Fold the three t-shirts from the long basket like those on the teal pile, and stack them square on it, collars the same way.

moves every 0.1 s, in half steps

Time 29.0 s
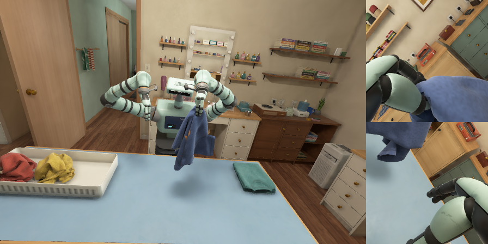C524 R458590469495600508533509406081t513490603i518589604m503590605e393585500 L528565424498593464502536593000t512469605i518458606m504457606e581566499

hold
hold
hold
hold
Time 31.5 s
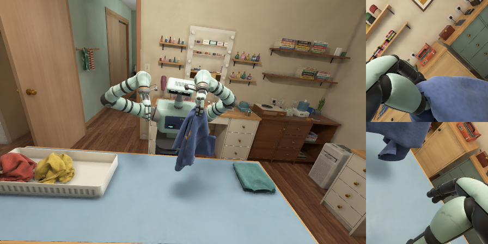C524 R459590469495600508533509406081t513490603i518589604m503590605e393585500 L528565424498593464502536593000t512469605i518458606m504457606e581566499

hold
hold
hold
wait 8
L502516475498500499500
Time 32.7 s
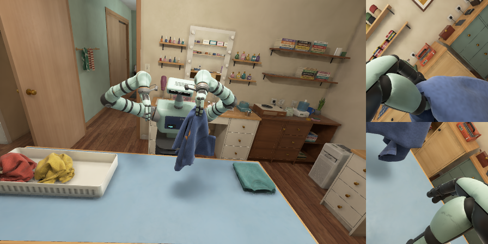C524 R459590469495600508533509406081t513490603i518589604m503590605e393585500 L528566423498593463502537593000t512469605i518458606m504457606e581566499

L501536449496500500500
L499546437496500500500
L499546437496500500500
L501542440494500500500
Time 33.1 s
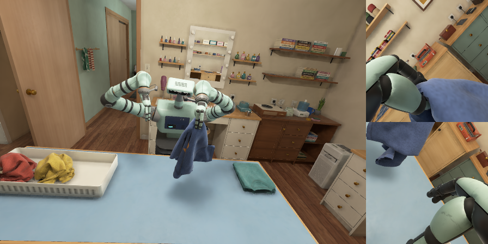C524 R459590468495600508533509406081t513490603i518589604m503590605e393585500 L528576409498592461502539592000t512469605i518458606m504457606e578572493

L501540440494500500500
L501542440493500501500
L501544440
L501544438496500500500
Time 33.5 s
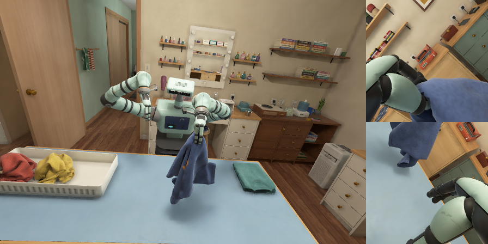C524 R459590469495600508533509406081t513490603i518589604m503590605e393585500 L527587394498591459502542591000t512469605i518458606m504457606e573580487

L501542444494500500500
L500542485497500501500
L501540524502500501500e530510499
L502538542504500500500
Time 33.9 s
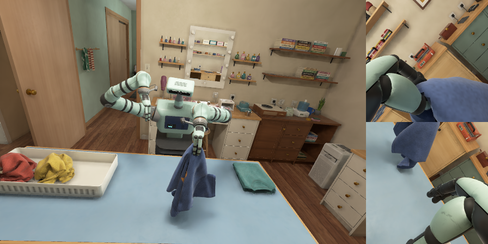C524 R459590469495600508533509406081t513490603i518589604m503590605e393584501 L527596392499591458502542591000t512469605i518458606m504457606e573585484

L502538544506500500500
L501544541508500501500m501515491
L498544538508500501500
L498542538508500501500
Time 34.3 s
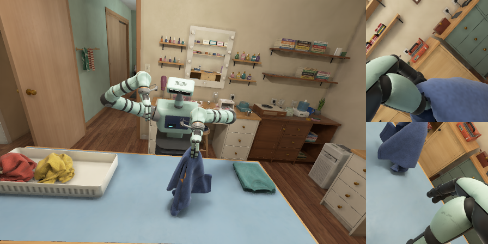C524 R459590469495600508533509406081t513490603i518589604m503590605e393584501 L527607401498593463502537593000t512469605i518458606m504457606e581587486

L501540541507500499500
L500538543507500499500
L499538540508500501500e516504504
L500540539508500501500
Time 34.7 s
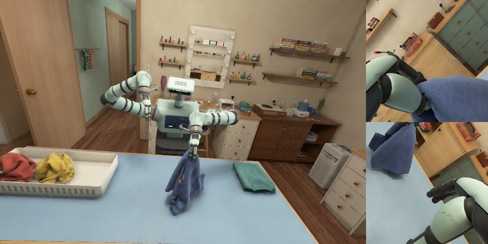C524 R459590469495600508533509406081t513490603i518589604m503590605e393584501 L526617410498594467502533594000t512469605i518458606m504457606e586588487

L500542539509500499500
L498542538509500499500
L497538540506500500500
L499538545506500500500
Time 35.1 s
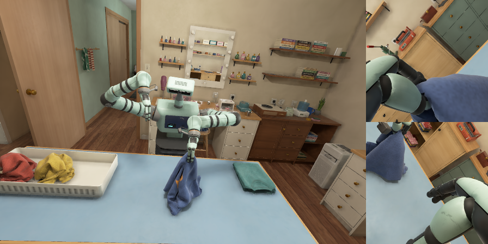C524 R459590469495600508533509406081t513490603i518589604m503590605e393584501 L526627418498596472502528596000t512469605i518458606m504457606e590589488

L498536549506500500500
L498536549507500499500
L496536548507500499500
L496534548506500500500
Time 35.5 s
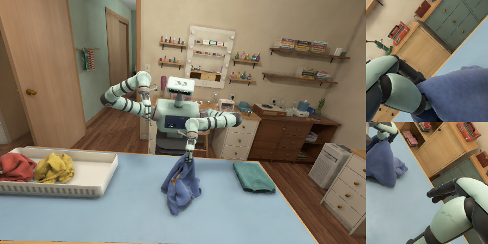C524 R459590469495600508533509406081t513490603i518589604m503590605e393584501 L525636429499597476502524597000t512469605i518458606m504457606e592591488

L498536549508500501500
L498536549e502502501
Re505506493 L498534549506500500500
L497534550507500499500
